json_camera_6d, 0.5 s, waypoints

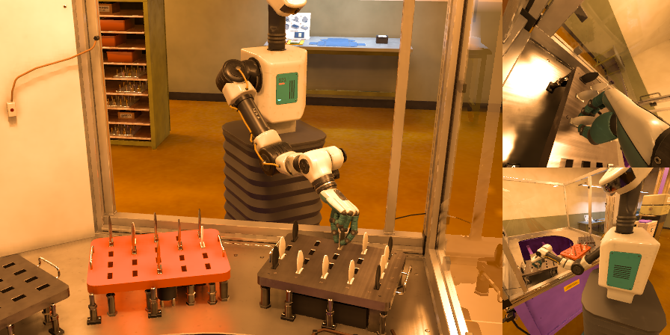R 246 196 1644, -12 99 6, 82 14 -56, 6, tips 15 34 124, 24 55 126, 7 56 126, -10 43 56, -22 42 50. Base. Camera 879, 0 -94 -35
{"arm": {"position": [0.246, 0.196, 1.644], "rotation": [0.562, 0.016, 0.827, 0.818, 0.136, -0.559], "gripper": 0.006, "thumb": [0.015, 0.034, 0.124], "index": [0.024, 0.055, 0.126], "middle": [0.007, 0.056, 0.126], "ring": [-0.010, 0.043, 0.056], "little": [-0.022, 0.042, 0.050]}, "base": [0.000, 0.000, 0.000]}

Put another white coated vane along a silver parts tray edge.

{"arm": {"position": [0.226, 0.128, 1.620], "rotation": [0.562, 0.016, 0.827, 0.818, 0.135, -0.559], "gripper": 0.027, "thumb": [0.015, 0.026, 0.124], "index": [0.024, 0.067, 0.125], "middle": [0.007, 0.068, 0.126], "ring": [-0.010, 0.040, 0.065], "little": [-0.021, 0.040, 0.056]}, "base": [0.000, 0.001, 0.001]}
